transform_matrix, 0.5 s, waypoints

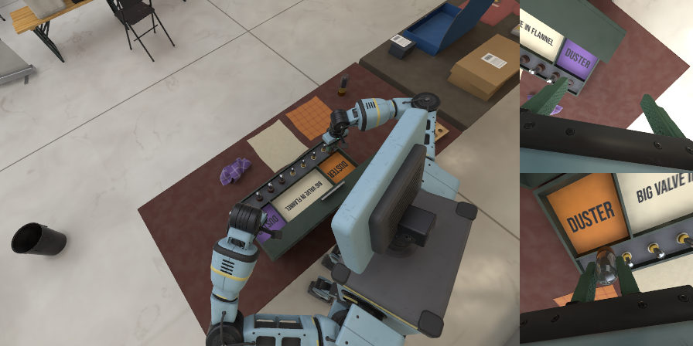R 358 -422 981, -1 -1 -100, 46 89 -1, 29. L 397 170 1201, 0 0 -100, 0 100 0, 110. Base. Camera 219 275 2036, 31 -33 -89, -84 -54 -9
right matrix: -0.888 0.460 -0.007 0.358 0.460 0.888 -0.008 -0.422 0.002 -0.010 -1.000 0.981; gripper: 0.029
left matrix: -1.000 -0.002 0.001 0.397 -0.002 1.000 0.000 0.170 -0.001 0.000 -1.000 1.201; gripper: 0.110
base: 0.000 0.000 0.000

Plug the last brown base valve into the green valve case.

right matrix: -0.924 0.383 -0.002 0.447 0.383 0.924 -0.008 -0.259 -0.001 -0.008 -1.000 0.979; gripper: 0.024
left matrix: -1.000 -0.002 0.001 0.397 -0.002 1.000 -0.001 0.170 -0.001 -0.001 -1.000 1.201
